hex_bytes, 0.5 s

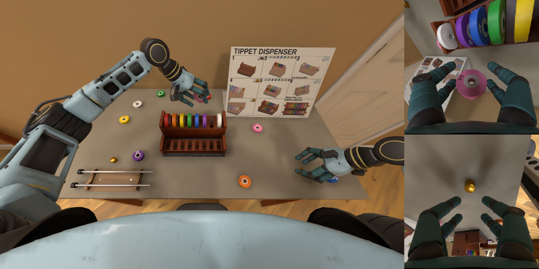R 372 486 163, -40 91 15, -35 0 -94, 35, tips 19 -26 131, 19 25 131, -19 26 131, -19 -26 131. L -14 384 408, 54 84 6, -82 51 25, 54, tips 19 35 131, 19 -35 131, -19 -35 131, -19 35 131. Base. Head 0 58. Camera 542, 0 85 53, 100 0 0

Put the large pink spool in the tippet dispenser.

800800800800800800AEF80080080080080080080080080080080080088C7417F66D88C2C2285A800800800800800800800800800800800800800800800800800
